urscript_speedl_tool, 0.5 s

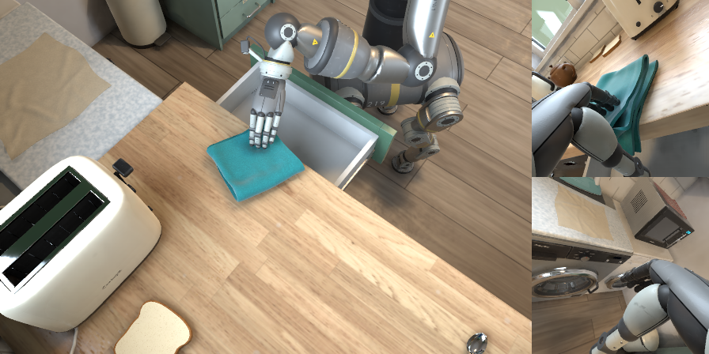R -158 581 932, -1 100 0, -100 -1 -9, 81, tips 13 -10 103, 18 89 104, 3 89 105, -11 90 102, -24 88 86. L -39 772 493, -6 98 -20, 28 21 94, 81, tips 13 10 103, 18 -89 104, 3 -89 105, -11 -89 102, -23 -87 86. Camera 1696, -3 90 43, 100 4 0

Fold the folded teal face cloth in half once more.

speedl(in_tool([0.000, 0.000, 0.000, 0.00, 0.00, 0.00]), a=5) # right
rq_move(0) # right
set_thumb([0.000, 0.000, 0.000]) # right
set_index([0.000, 0.000, 0.000]) # right
set_middle([0.000, 0.000, 0.000]) # right
set_ring([0.000, 0.000, 0.000]) # right
set_little([0.000, 0.000, 0.000]) # right
speedl(in_tool([-0.001, -0.019, 0.007, 0.00, 0.00, 0.00]), a=5) # left
rq_move(0) # left
set_thumb([0.000, 0.000, 0.000]) # left
set_index([0.000, 0.000, 0.000]) # left
set_middle([0.000, 0.000, 0.000]) # left
set_ring([0.000, 0.000, 0.000]) # left
set_little([0.000, 0.000, 0.000]) # left
